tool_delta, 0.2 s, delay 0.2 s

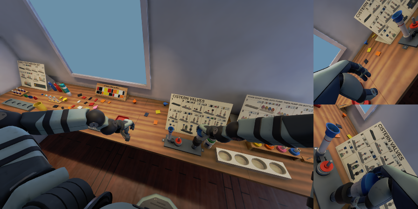R 262 575 326, 0 100 -1, -5 1 100, 48, tips 13 9 105, 17 70 105, 3 70 105, -11 70 103. L -162 559 345, 0 100 0, -36 0 -93, 28, tips 13 -19 105, 20 -59 105, 5 -60 105, -8 -34 55. Base. Head 16 44. Camera 752, 0 70 72, 100 0 0

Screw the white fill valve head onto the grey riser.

R499500500499500395500t500500500i500500500m500500500r500500500 L500500500500500500499t500500500i500500500m500499500r500500500 B500500500
